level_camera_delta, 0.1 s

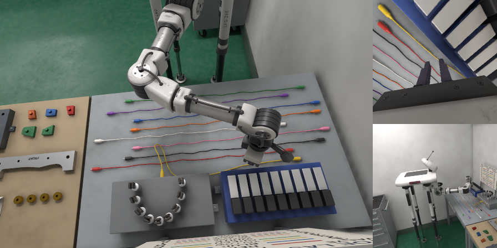R 180 732 177, 5 99 -15, -44 -12 -89, 22. Base. Camera 824, -6 92 39, 100 6 0

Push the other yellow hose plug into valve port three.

R560501505498477502500 B500500500
